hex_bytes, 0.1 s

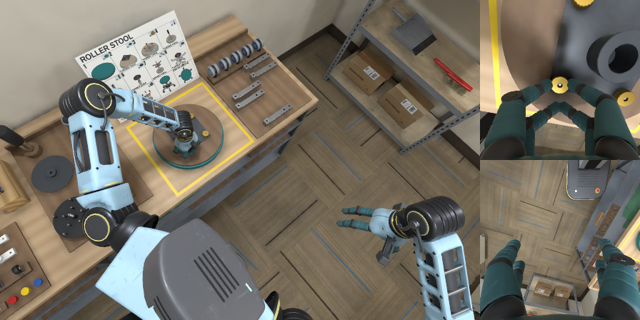R 385 673 72, 0 100 0, -86 0 51, 112, tips 19 -66 131, 19 66 131, -19 66 131, -19 -66 131. L -120 1015 420, 0 100 0, 61 0 79, 18, tips 20 17 130, 19 -18 131, -19 -5 127, -19 5 126. Base. Camera 1861, 8 93 35, 100 -9 0

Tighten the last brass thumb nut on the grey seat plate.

8008008008008008000008008008008008008008008008008008008008087EB8008017FE8E8F83800800800800800800800800800800800800800800800
